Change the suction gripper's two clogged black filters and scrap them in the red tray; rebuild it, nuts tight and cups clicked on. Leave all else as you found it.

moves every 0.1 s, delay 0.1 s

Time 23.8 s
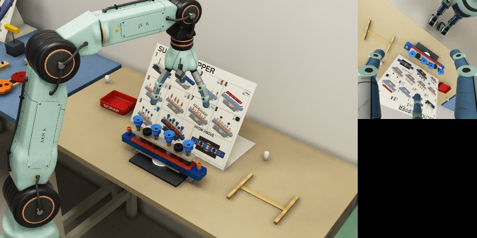C535 R507694554501600500417501555142t500418647i571541647m429541647e432642509

hold
B503502495
B512508482
B523515465
B533521450
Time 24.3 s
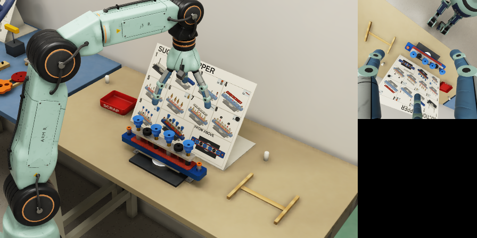C535 R509694553501600501419500558142t500418647i571541647m429541647e432642511

B540525440
B544527435
B543526435
B539524441
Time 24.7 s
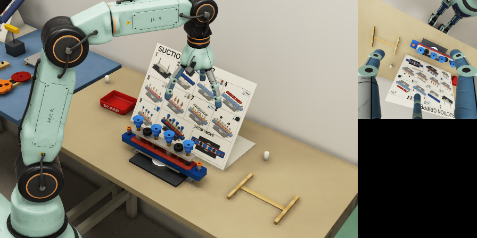C535 R519694557501600500431501572142t500418647i571541647m429541647e436642528

B532520451
B522514467
B511507483
hold
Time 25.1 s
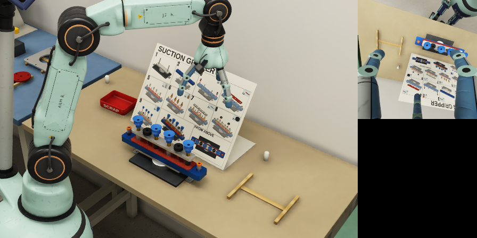C535 R527694559501600500441501580142t500418647i571541647m429541647e441642541

hold
hold
hold
hold
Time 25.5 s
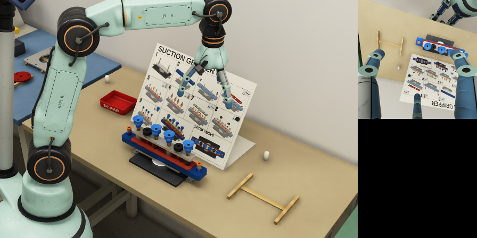C535 R527694558501600500441501580142t500418647i571541647m429541647e442642542

hold
R497508500500501500500t500502500i498499500m502499500
R493516501500503500500t500506502i492496503m508496503
R491520502500504500500t500523505i470483506m530483506
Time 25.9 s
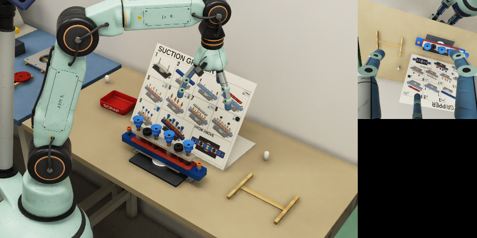C535 R526697558501600500442501581142t500419647i569540647m430540647e441641542

R490522501500504500500t500504499i497498499m503498499
R490522501500504500500
R490522501500504500500t500493496i510505495m490505495
R490523502500504500500t500500499i502501498m498501498
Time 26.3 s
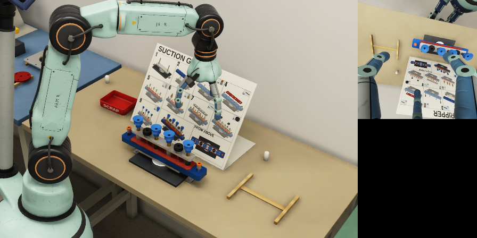C535 R522706559501600500447501585127t500426647i561535648m439535648e437640541

R490523502500504500500t500506500i498499499m502499499
R491523502500504501500t500506500i496498500m504498500
R491523501500504501500t500509501i492496502m508496502
R492523501500504500500t500524501i471484501m529484501
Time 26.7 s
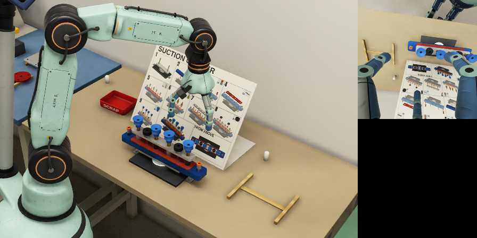C535 R517716560500600500452500588121t500432647i560534647m440534647e434640541

R492523501500504500500t500501500i497498500m503498500
R494523501500504500500t500496499i501501498m499501498
R496524501500505500500t500497499i504502498m496502498
R497521500500504500500t500507499i493496498m507496498
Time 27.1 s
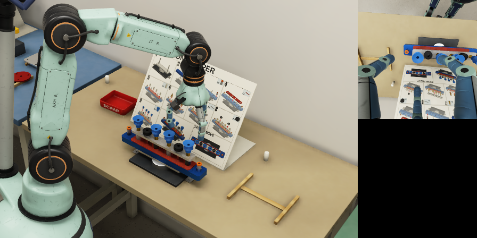C535 R514728560500600500459500591103t500438647i550529647m450529647e434639541

R498517500500503500500t500513499
R500509500t500512500i490494500m510494500
R500504500t500509500i489494500m511494500
Ri490494500m510494500
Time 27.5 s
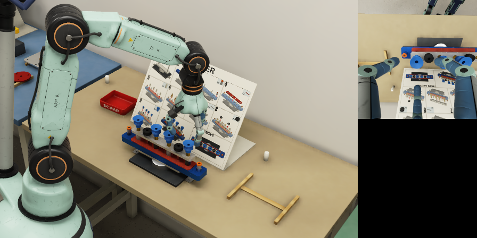C535 R514733560500600500461500592079t500451647i541524646m459524646e435640541

Rt500511500i490494500m510494500
Rt500512500i491495500m509495500
Rt500512500i496498500m504498500
Rt500505500i497498500m503498500
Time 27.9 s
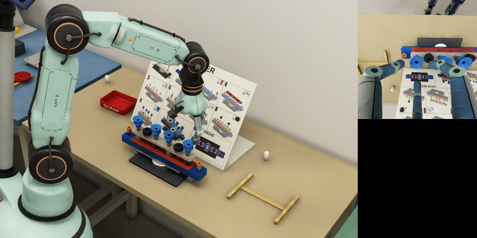C535 R514733560500600500461500592053t500463647i529517646m471517646e435640541

Rt500504499i496497499m504497499
R500501498t500511497i485491495m515491495
R499503496t500505499i495497499m505497499
R498505496t500512497i488493495m512493495
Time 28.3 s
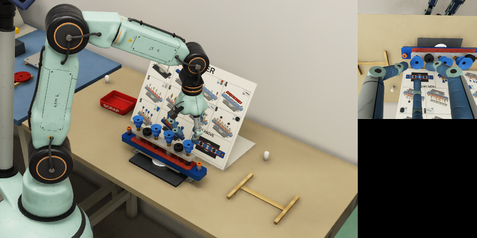C535 R514733560500600500461500592034t500472645i521512644m479512644e435640541

R499508497t500495502i508505503m492505503
R500511499
R500512500
R500510500i504502501m496502501
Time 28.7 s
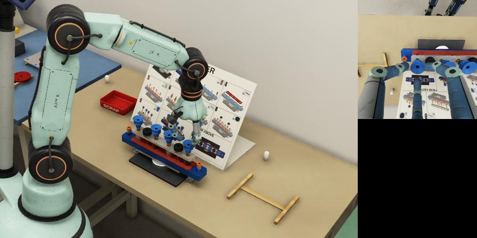C535 R513737558500600500461500592042t500470646i525514646m475514646e435640541

R499510500
R500511500
R500511500
R500508500
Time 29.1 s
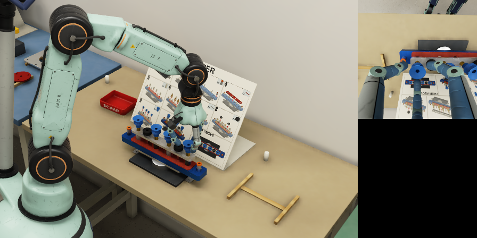C535 R513742558500600500461500592046t500469647i527515647m473515647e437640542

hold
R500501500
Rt500506500i495497500m505497500
Rt500504499i497499499m503499499
Rt500509497i489494496m511494496
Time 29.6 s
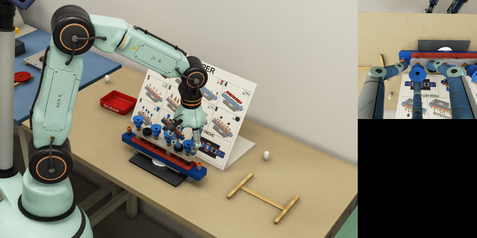C535 R513743559500600500461500592044t500470647i526515647m474515647e438641542

Rt500505500i496498500m504498500
Rt500503501
Rt500501502i504502502m500500502
Rt500504501m503498501
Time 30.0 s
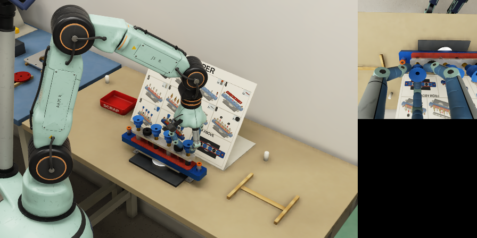C535 R513743559500600500461500592030t500477646i520512646m480512646e438641542

Rt500503499i496498499m503498499
Rt500511495i484491493m514492493
Rt500518491i475486487m521488487
Rt500514493i482490491m517490490
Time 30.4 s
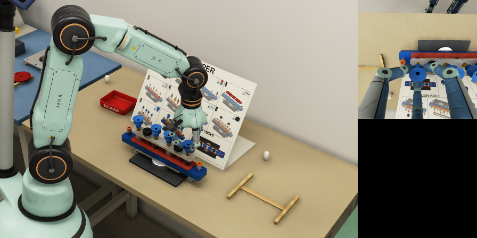C535 R513743558500600500461500592024t500480646i518511646m483510646e438641542

Rm516491491
hold
Ri483490491
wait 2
R500491500
R501483500501501500500
R507482499500504500500
R514489498500508500500
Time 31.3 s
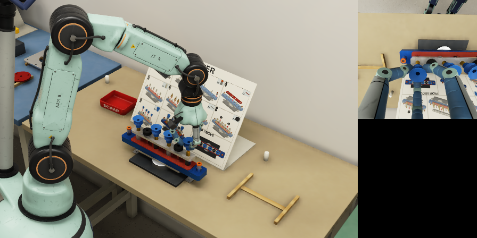C535 R513740559500600500461500592023t500481646i518511645m483509645e437640541

R522501498500513500500
R527513497500516500500
R529523496500517500500
R530531496500518500500
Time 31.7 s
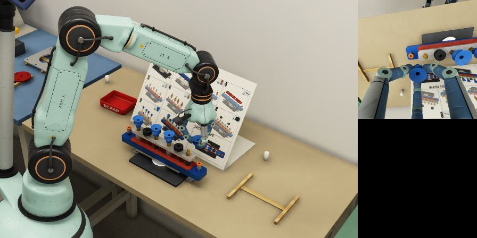C535 R524741557500600500481500598023t500481646i518511645m483509645e448644543

R528537497500517500500t500515493i481487489m518489489
R525542497500515499500t500517492i478486487m521488488
R520546497500512499500t500519490i476485484m523487485
R515544498500509499500
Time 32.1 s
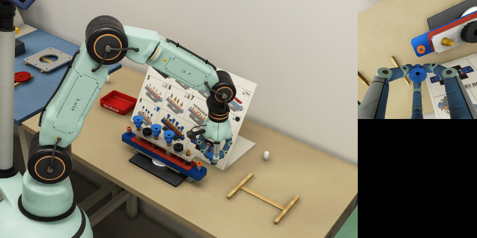C535 R534755556499600500503500600023t500481646i518510645m483509645e460649545

R508536499500505499500
R503525500500502499500
R500513500
hold
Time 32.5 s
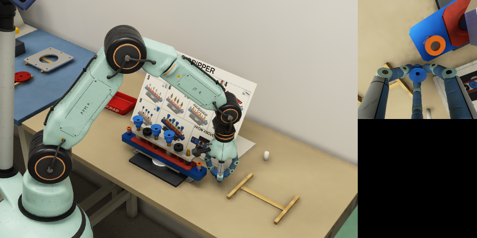C535 R538771555500600500512500599022t500481646i517510645m483509645e470656546

hold
Rt500514493i482488489m518490490
Rt500505498i493496497m506497497
Rt500499500i501500500m499500500
Rt500497500i503502500m497502500
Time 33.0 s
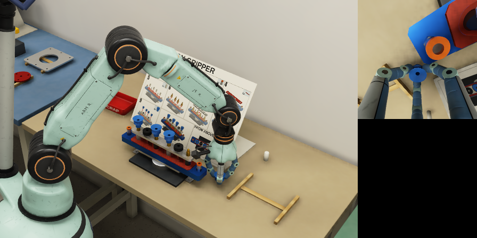C535 R538772555500600500512500599024t500480646i518511645m483509645e470656546

Rt500495500i504502500m496502500
Rt500491500i507504500m493505500
Ri506503501m494504501
Ri504502501
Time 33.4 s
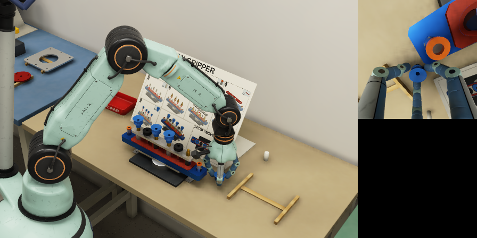C535 R538772555500600500512500599037t500473646i523514646m477512645e470656546

Rm498502501
Rt500500501
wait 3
R500488500t500499500i501501500m499501500
R499475501500499500500
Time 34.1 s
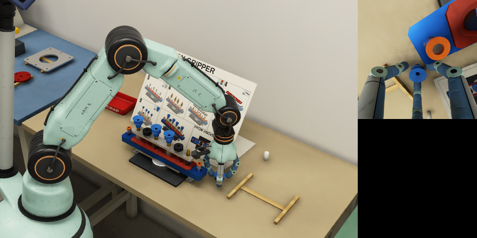C535 R538772555500600500512500599043t500470647i526515646m475515647e470656546

R494463502500496500500
R488455505500492500500m499500500
R479454508500487500500
R472458510500483501500
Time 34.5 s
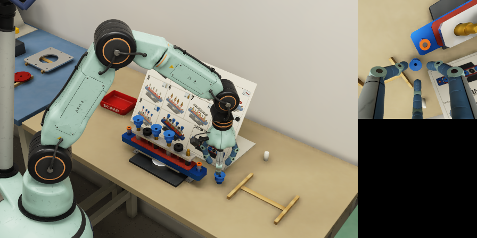C535 R536757556501600500506500600045t500469647i527516646m474516647e461650545

R467462511500480501500
R463466513500478501500
R459470514500475501500
R457475515500473501500
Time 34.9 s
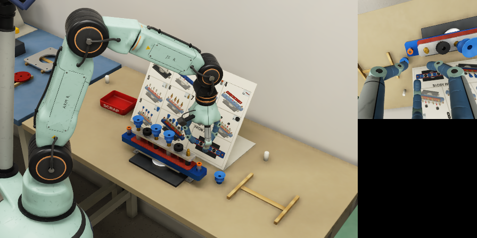C535 R522740561501600500477500597046t500469647i527516646m473515647e444642543

R458486515500474500500
R460497515500476501500
R469510512500480501500
R479520508500487501500
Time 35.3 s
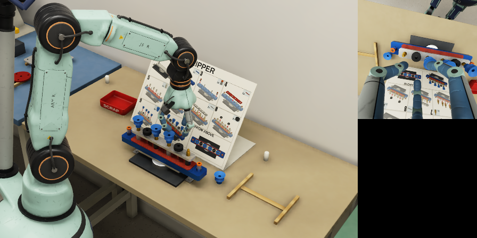C535 R504733568501600500442501582046t500469647i527516646m473515647e428638539

R490524504500493501500
R496522501t500507500i495497500m505497500
R499513500t500512500i490494500m510494500
Rt500506500i495497500m505497500
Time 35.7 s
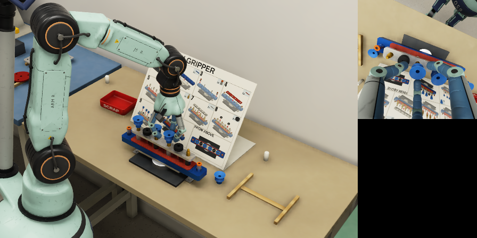C535 R498742570500600499432500573044t500471647i526515646m474515647e428638539

Rt500507497i492495497m509495497
R500500500t500503500i497498500m504498500
Rt500508497i492495496m509495496
Rt500513495i486491493m516491492
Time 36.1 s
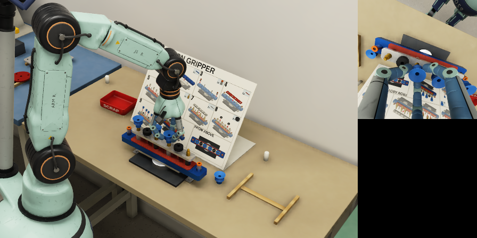C535 R498743570500600500432500574026t500480646i518511645m481511646e429638539

Rt500515493i483490491m518489490
R500500500i485491491
Ri485491492
Rt500513494
Rm517490491
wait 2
R500491500i486492493m516491491
R499482501
R493475503500501500500
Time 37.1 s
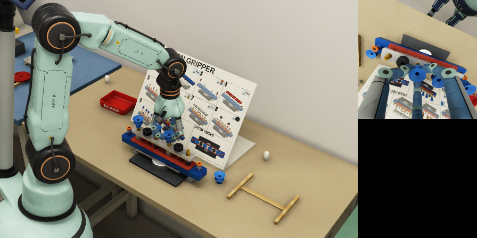C535 R498741570500600500432500574023t500481646i516510645m483510646e427638538

R486473508500503500500
R473476515500505500500
R462481521500507500500t500514493i484491491m517489490
R456488523500509500500t500516492i481490489m520487488
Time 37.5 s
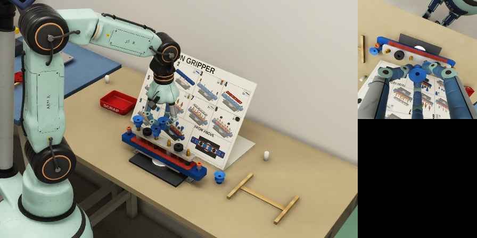C535 R492731574501600500436501576023t500481646i516510645m483510646e421637534

R453495525500510501500t500518490i479488487m522486486
R453502526500509501500
R455508525501509501500t500518490m523486485
R456515524501509501500t500519490i478487486m524485485
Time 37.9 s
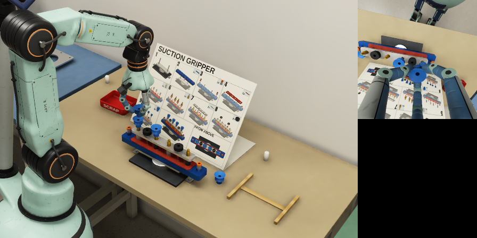C535 R472728585501600499446501584022t500482645i516510645m483510646e416637525

R458523523501508501500
R464532521500507501500
R470540517500506501500i477487485
R480547511501504501500
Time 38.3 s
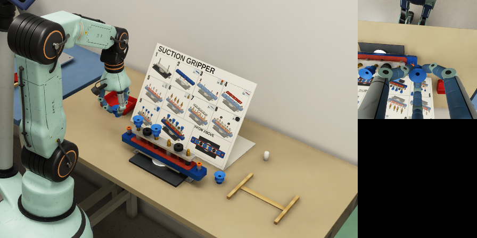C535 R455738595501600499457501590022t500482645i516510645m483510646e422637524

R488552506501502501500
R495553503501501501500
R499550501
R500541500
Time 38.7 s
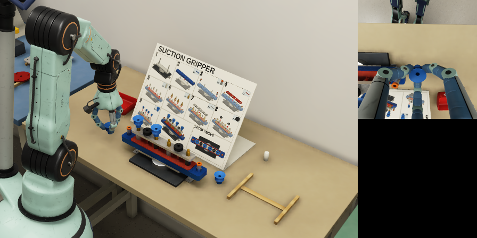C535 R449759598500600499461501592022t500482645i516510645m483510646e429638537

R500528500
R500514499
R500505499t500516492i480489488m521486487
Rt500513494i484491492m516489491
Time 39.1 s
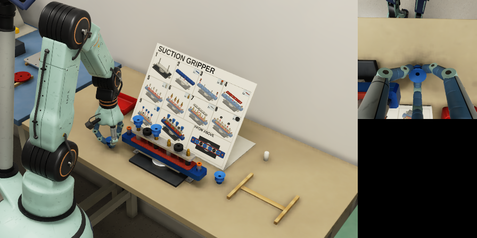C535 R449771598500600500461500592022t500482645i516510645m483510646e433640547

hold
Rt500511495i487493493m514491492
Rt500504498i495497498m505497498
Rt500499500i501500500m499500500
Rt500497500i502502500m498501500
Rt500495500i504502500m496502500
Rt500490500i508505500m493504500
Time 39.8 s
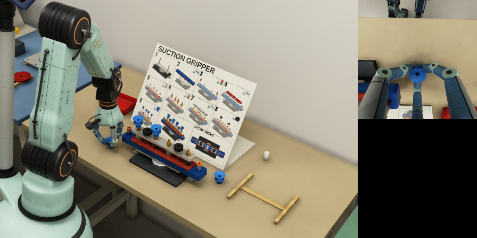C535 R448771598500600500461500592026t500480646i518511645m481511646e433640547

Ri507504501m493504500
Rm496502500
Rt500499501i502501501
hold
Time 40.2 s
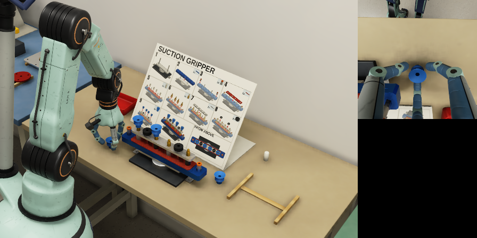C535 R448772598500600500461500592043t500470646i525515646m474515646e433640547

hold
Rm500500501
hold
R500498500t500498499i501500500m499501500
R500488500t500498500
R500475500t500499500
R501461499
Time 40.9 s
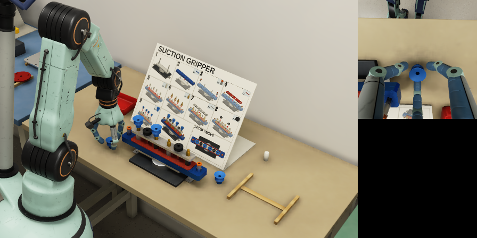C535 R449768598500600500461500592045t500469647i526515646m474515646e431639542

R502451498
R508448496
R516450492
R526456488
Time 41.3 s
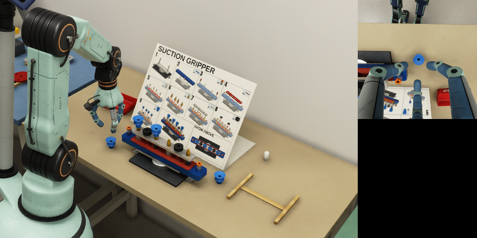C535 R450750597500600501461499592045t500469647i526515647m473516646e426638530

R534463484
R541473481
R546483478
R549493477499501500500
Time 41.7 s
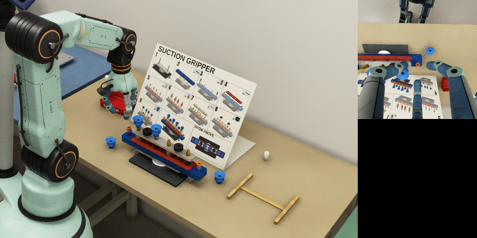C535 R464734590500600501461499592045t500469647i526515647m473516646e419637524

R548504477
R541515480
R532523485
R519525491
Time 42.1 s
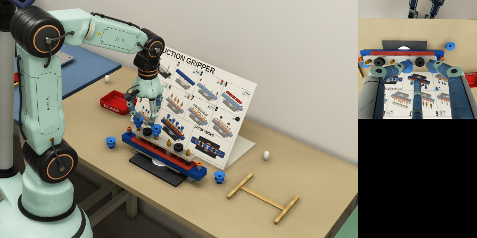C535 R485736580499600500462499592045t500469647i526515647m473516646e422637534

R508523496
R502513499
hold
R500501500
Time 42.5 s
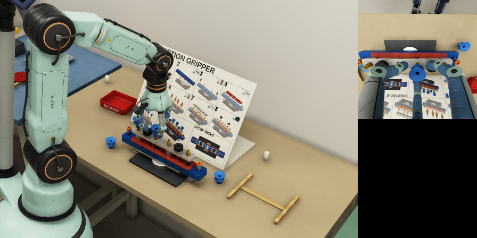C535 R488743578500600500462500592045t500469647i526515647m473516646e425638537

Rt500506500i495497500m504497500
Rt500512500i490494500m510494500
hold
Rt500506500i496497500m504498500
